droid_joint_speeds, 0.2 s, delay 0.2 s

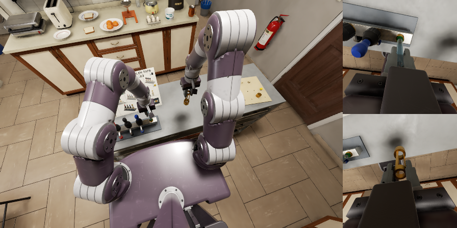R joints 7 32 -6 123 0 32 -8, 413 -235 1107, 0 0 -100, 0 -100 0, 27. L joints -26 37 22 99 0 22 27, 406 17 997, 0 0 -100, 1 -100 0, 15. Torso joints 856. Base. Camera 5 -19 1713, 45 -12 -89, -27 -96 0

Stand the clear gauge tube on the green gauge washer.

[0.00, 0.00, 0.00, 0.00, 0.00, 0.00, 0.00, 0.78, 0.00, 0.04, 0.01, -0.02, 0.00, -0.03, 0.00, 0.87, 0.000, 0.000, 0.000, 0.00]
